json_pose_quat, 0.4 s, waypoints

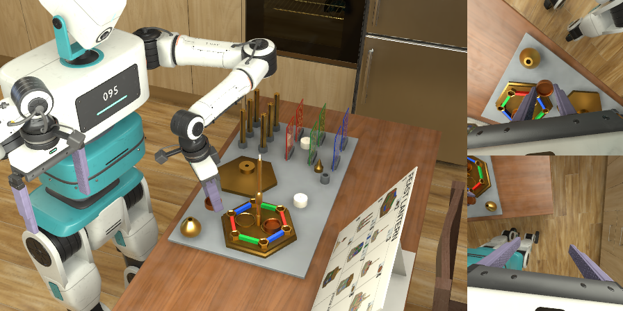R 274 -291 1167, 0 0 -100, 0 -100 0, 128. L 370 95 951, 11 20 -97, -85 53 1, 44. Base. Camera 1096 -835 1997, -46 65 -61, 82 57 -1
{"right": {"position": [0.274, -0.291, 1.167], "rotation": [0.000, -1.000, 0.000, 0.000], "gripper": 0.128}, "left": {"position": [0.370, 0.095, 0.951], "rotation": [0.098, -0.480, 0.870, 0.058], "gripper": 0.044}, "base": [0.000, 0.000, 0.000]}

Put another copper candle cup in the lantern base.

{"left": {"position": [0.409, 0.105, 0.952], "rotation": [0.110, -0.262, 0.958, 0.029], "gripper": 0.040}}
